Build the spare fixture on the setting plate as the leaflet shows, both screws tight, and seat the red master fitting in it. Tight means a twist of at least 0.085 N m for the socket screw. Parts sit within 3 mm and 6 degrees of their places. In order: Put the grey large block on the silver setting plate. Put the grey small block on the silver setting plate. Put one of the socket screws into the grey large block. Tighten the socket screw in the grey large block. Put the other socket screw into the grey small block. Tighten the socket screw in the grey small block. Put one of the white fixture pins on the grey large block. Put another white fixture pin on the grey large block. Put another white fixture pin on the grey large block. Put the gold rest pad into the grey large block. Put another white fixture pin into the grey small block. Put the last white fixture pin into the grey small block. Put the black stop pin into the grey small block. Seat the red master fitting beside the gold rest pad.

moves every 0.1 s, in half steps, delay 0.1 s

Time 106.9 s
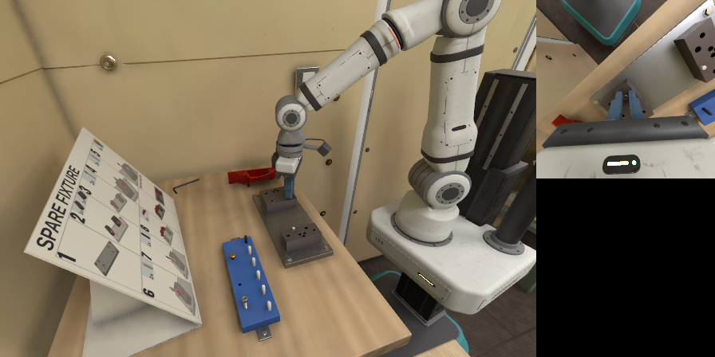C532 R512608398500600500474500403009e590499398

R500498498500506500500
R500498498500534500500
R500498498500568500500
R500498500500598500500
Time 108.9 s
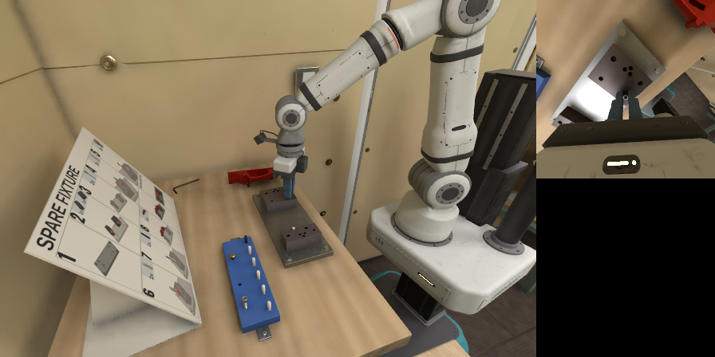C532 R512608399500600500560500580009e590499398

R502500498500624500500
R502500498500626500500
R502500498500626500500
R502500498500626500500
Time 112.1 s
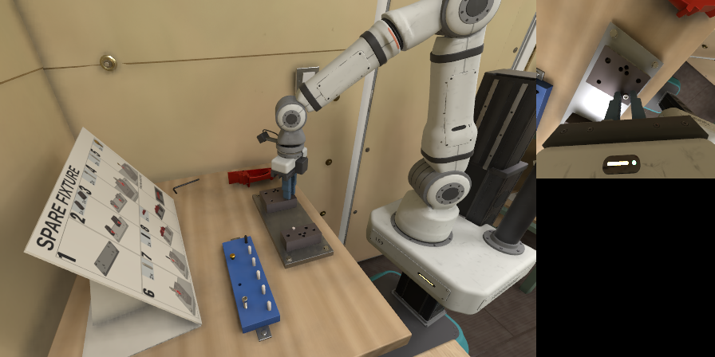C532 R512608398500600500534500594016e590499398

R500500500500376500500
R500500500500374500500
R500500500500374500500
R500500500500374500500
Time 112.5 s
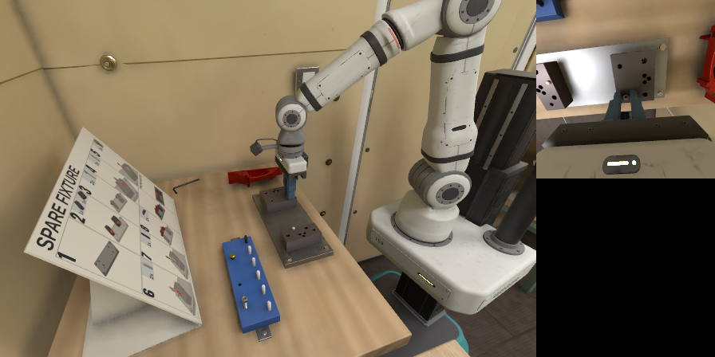C532 R512608398500600500451500587016e590499398

R500500500500374500500
R500500500500374500500
R500498500498376500500
R500500500498376500500
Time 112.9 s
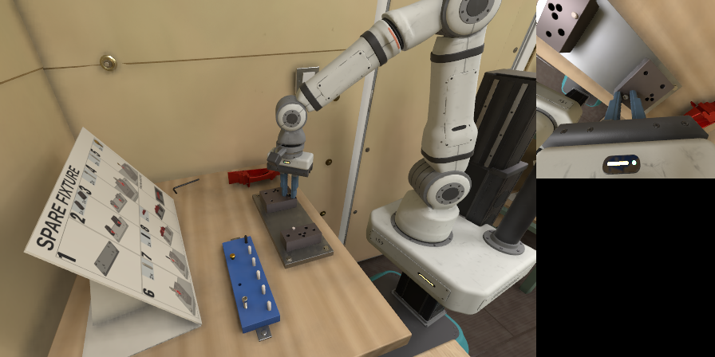C532 R512608398500600500404500529016e590499398

R500500500500374500500
R500500500500374500500
R500500500500374500500
R500500500500378500500
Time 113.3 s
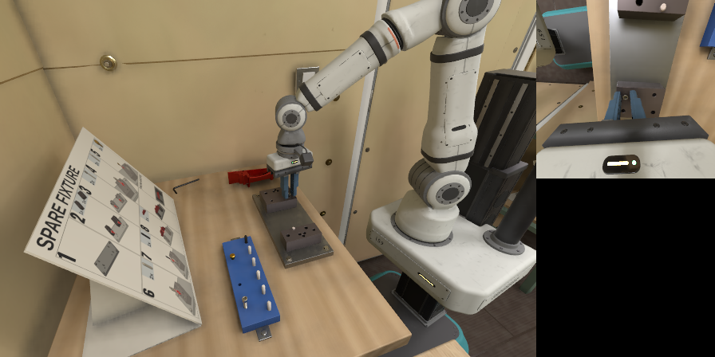C532 R512608398500600500422500437016e590499398

R502500500500388500500
R502498500498408500484
R500498500498444500500
hold
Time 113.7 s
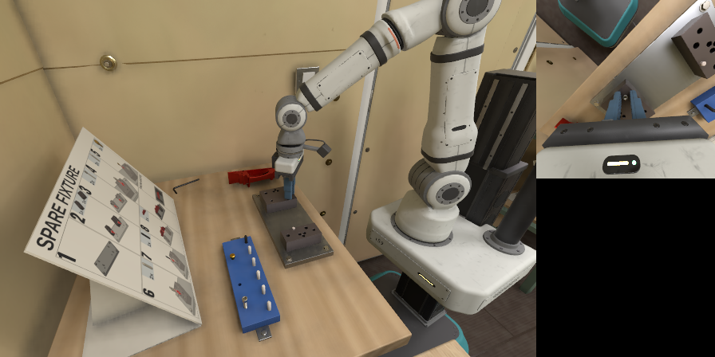C532 R512608398500600500472500404015e590499398

R500500500500496500500
hold
hold
R500500500500506500500
R500500500500534500500
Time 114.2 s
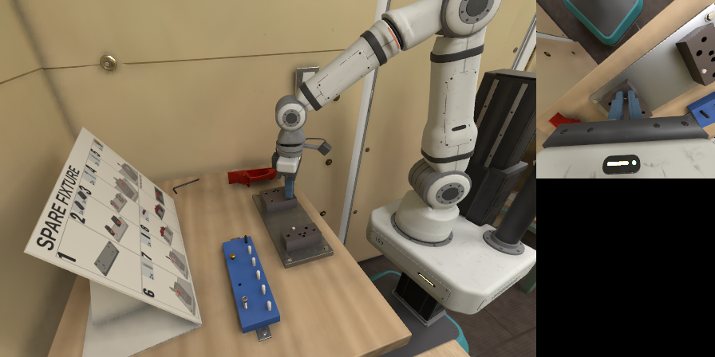C532 R512608398500600500476500403009e590499398

R500500500500568500500
R500500500502598500500
R500500500502616500500
R500500500502624500500
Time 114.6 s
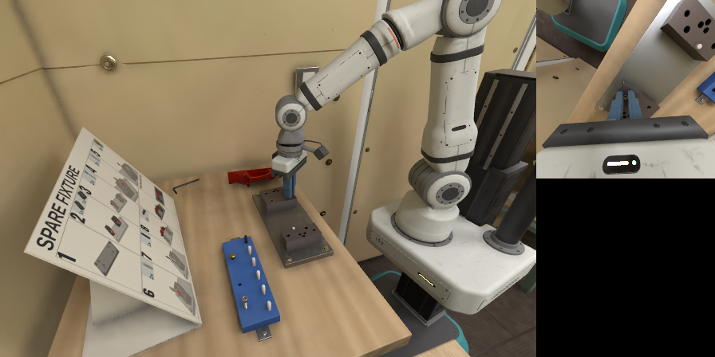C532 R512608398500600500432500427009e590499398

R500500500500626500500
R500500500500624500500
R500500500500624500500
R500500500502626500500
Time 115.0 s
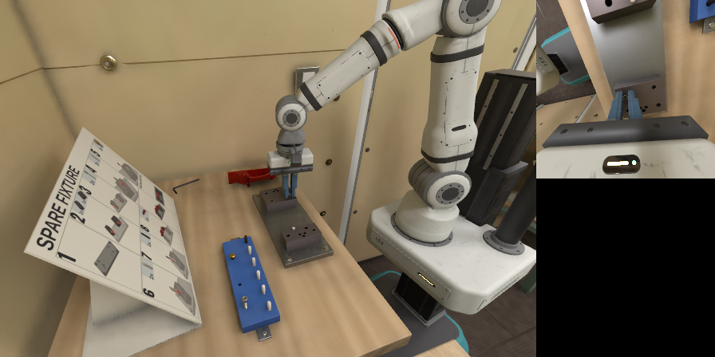C532 R512608398500600500400500493009e590499398

R502500500502626500500
R502500500500626500500
R502502500500626500500
R502502500500626500500
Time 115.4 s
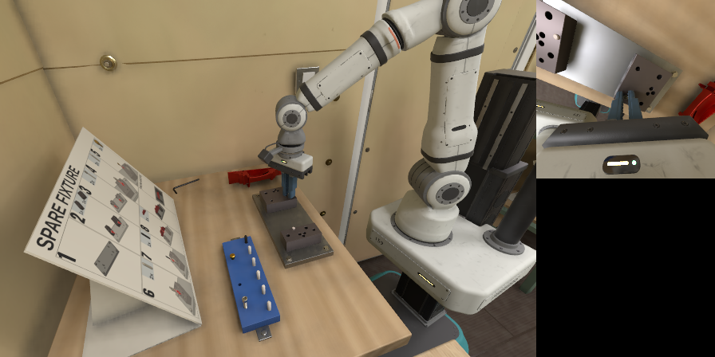C532 R512608398499600500439499579009e591499398

R502502500500624498500
R502502500500624498500
R502502500500626500500
R502502498500626500500
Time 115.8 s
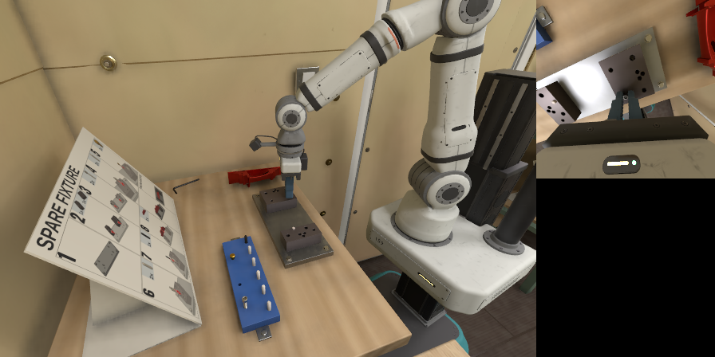C532 R512608398500600500520500598009e590499398

R502502498500626500500
R502502498500626500500
R502502498500626500500
R502502498500626500500
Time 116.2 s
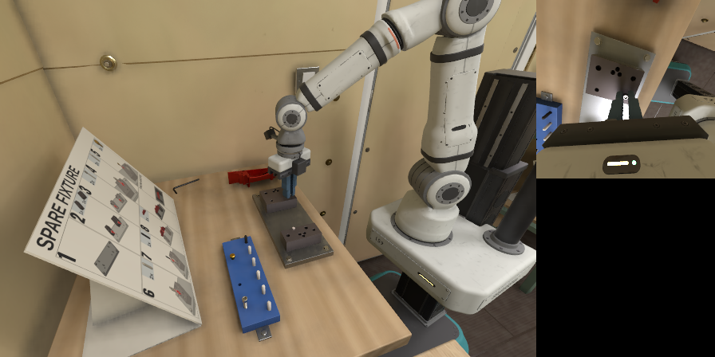C532 R512608399500600501582500557009e590499398

R502502498500626500500
R502502498500624500500
R502502498500624500500
R500502498500626500500
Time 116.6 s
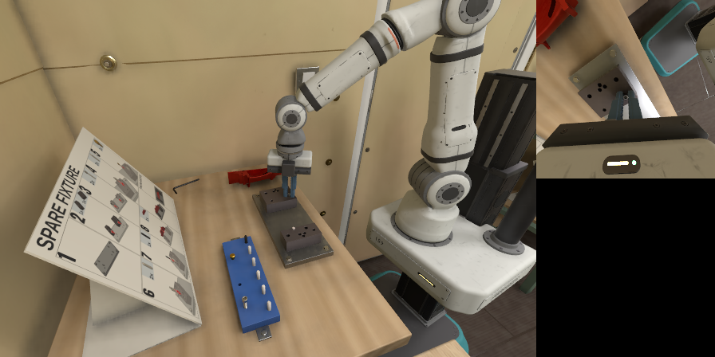C532 R512608399500600501597500474009e590499398

R500502498500624500500
R500502498500612500500
R500502498500592500500
R500502498500556500500
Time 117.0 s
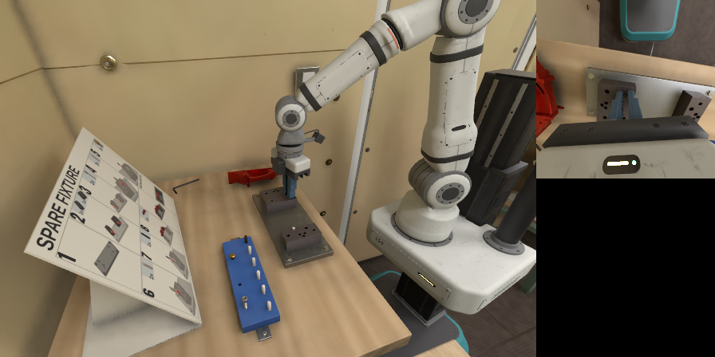C532 R512608399501600500538500408009e590499398

hold
hold
hold
R500502498500500500510
R500502498500500500507
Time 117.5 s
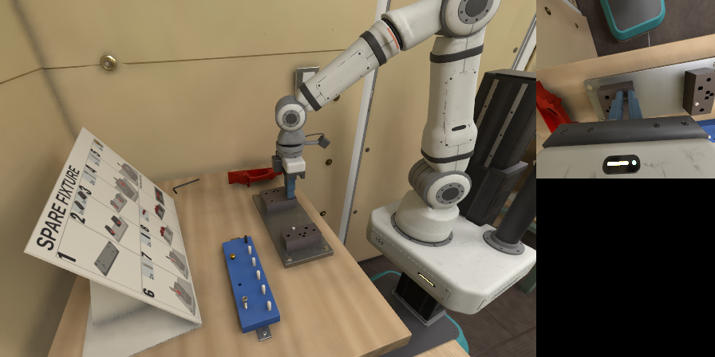C532 R512608398501600500522500403009e590499398

hold
hold
hold
hold
R500498500500482500500
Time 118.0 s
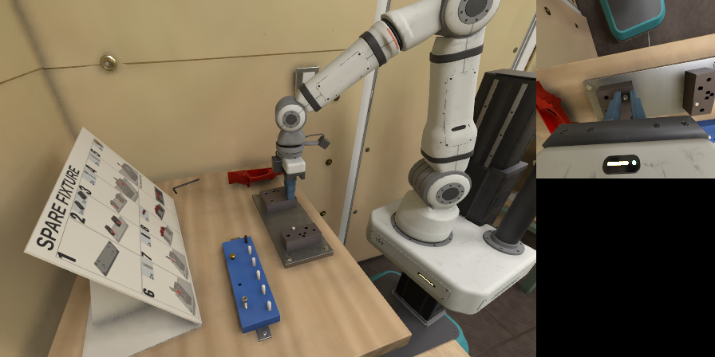C532 R512609398501600500522500402016e590499398

R500498500500450500500
R500498500500416500500
R500500500498392500500
R500500500498382500500
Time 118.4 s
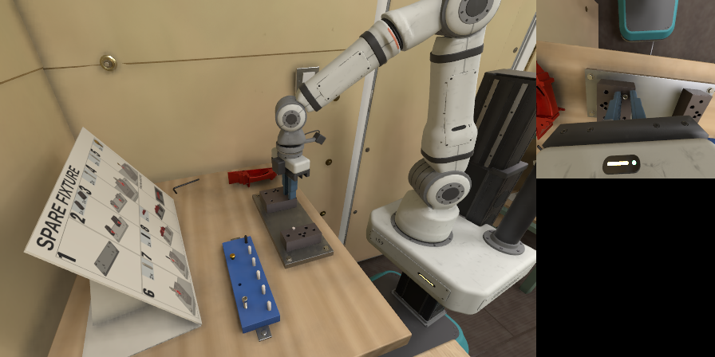C532 R512608398500600500558500419016e590499398

R500500500498378500500
R500500500500376500500
R500500500500376500500
R500500500500376500500
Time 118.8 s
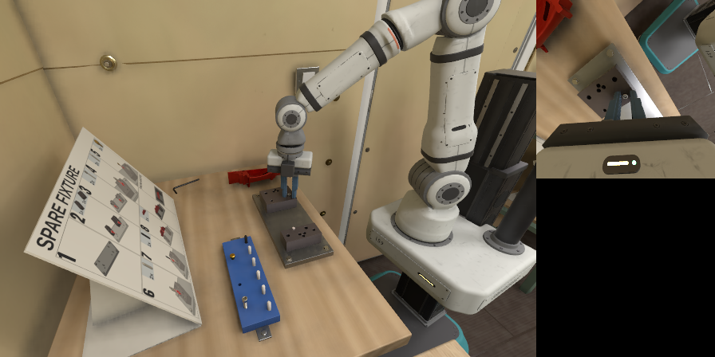C532 R512609398500600500600500501016e590499398

R500498500498376500500
R500500500498376500500
R500500502500376500500
R500500500500376500500
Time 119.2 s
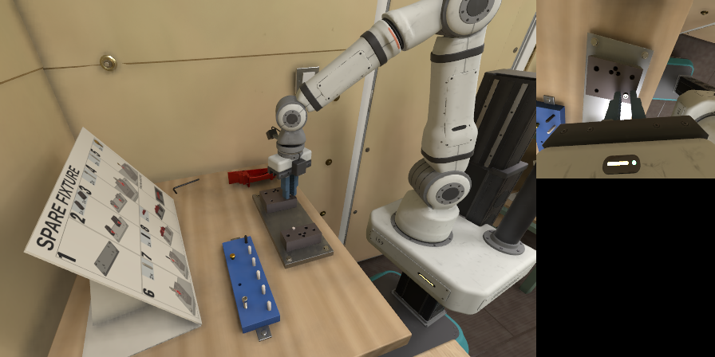C532 R512608398500600500565500576016e590499398

R500498500500376500500
R500500500500376500500
R500500500500376500500
R500500500500376498500
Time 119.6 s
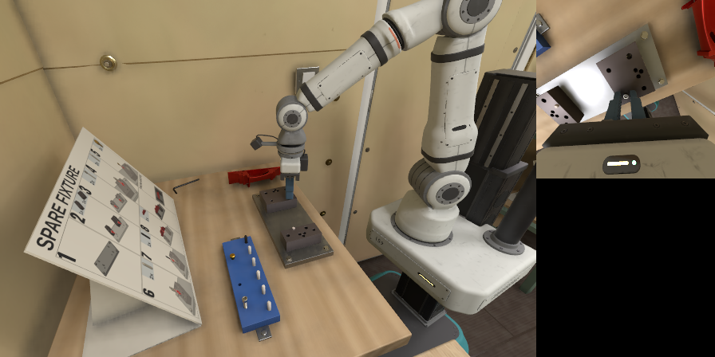C532 R512608398499600500496500600016e591499398

R500498500500376498500
R500500500498376500500
R500500500498378500500
R500500500500384500500
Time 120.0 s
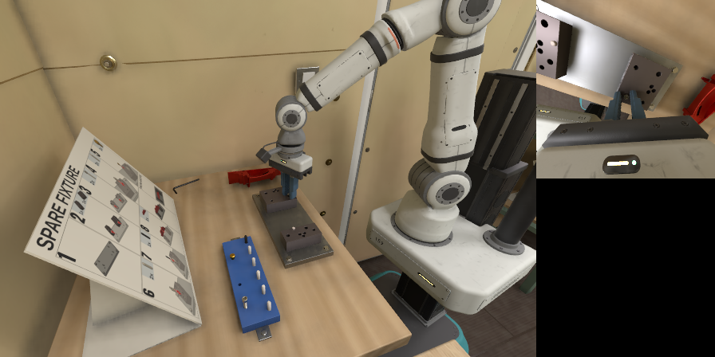C532 R512608398500600500422500562016e590499398

R500498500500398500500
R500498500500426500484
R500500502500464500500
R500500500
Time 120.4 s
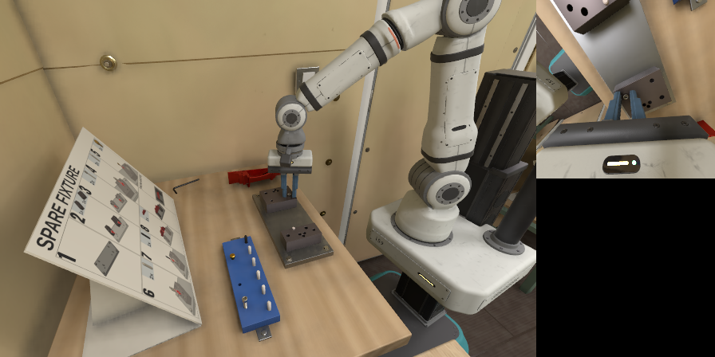C532 R512608398500600500400500505012e590499398

R502500500500500500500
hold
hold
R502502500500518500500
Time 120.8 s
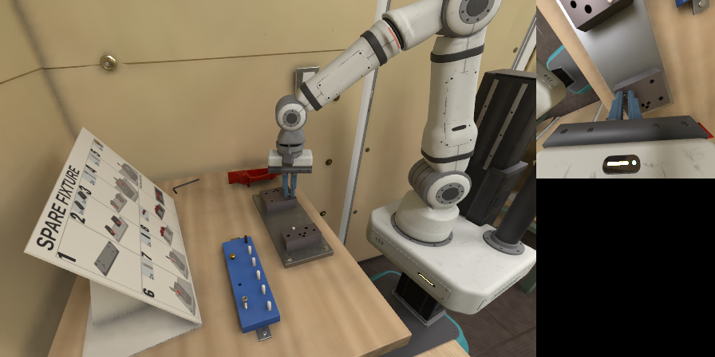C532 R512608398500600500400500504008e590499398

R502502500500550500500
R502502500500582500500
R502502500500606500500
R502502500500620498500
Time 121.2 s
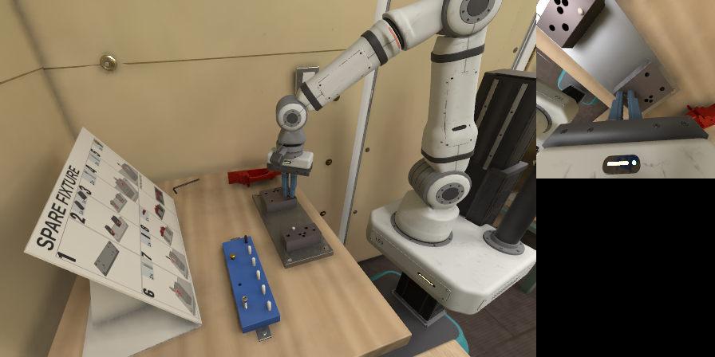C532 R512608398499600500413499550008e591499398

R502502500500626498500
R502502500500626500500
R502502500500626500500
R502502500500624500500
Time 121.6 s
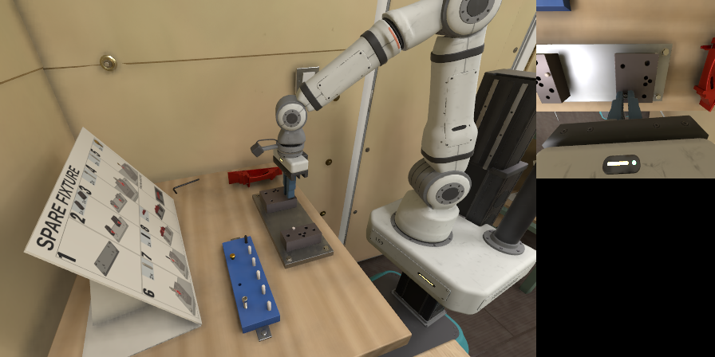C532 R512608398499600500481500598008e591499398

R502502500500624498500
R502502498500626498500
R502500498500626500500
R502500498500626500500
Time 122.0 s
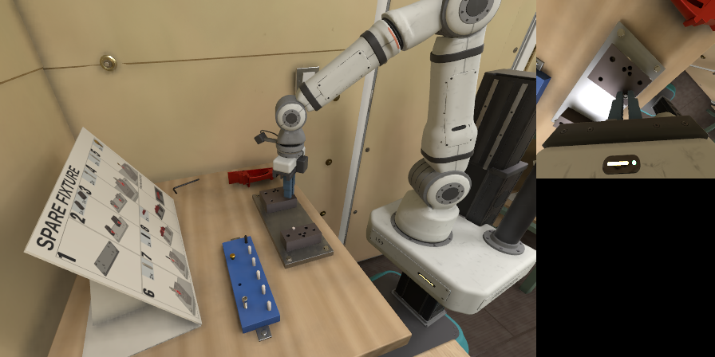C532 R512608399500600500553500585008e590499398

R502500498500626500500
R502500498500626500500
R502500498500626500500
R502500498500626500500
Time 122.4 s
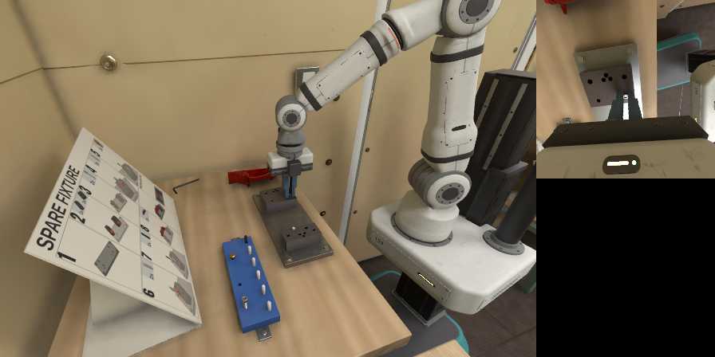C532 R512608399500600501599500516008e590499398

R502500498500626500500
R502502500500626500500
R502502500500626500500
R502502500500618498500
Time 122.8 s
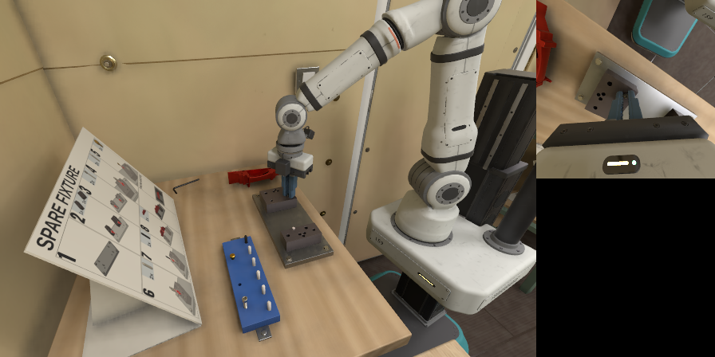C532 R512608398499600500569500428008e590499398

R502502500500602498500
R502502500500574500500
R502502500500540500500
hold
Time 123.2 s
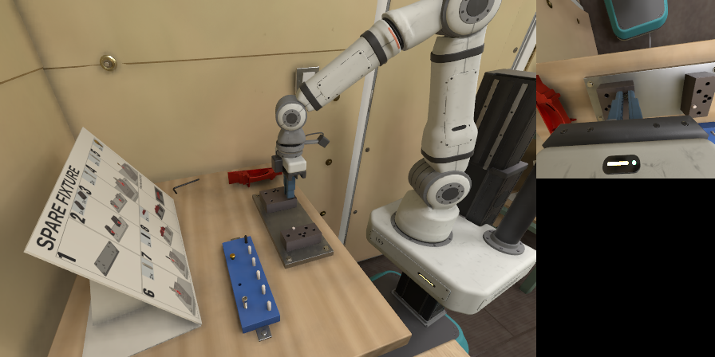C532 R512608398499600500525500403009e590499398

hold
hold
R502502498500500500511
hold
hold
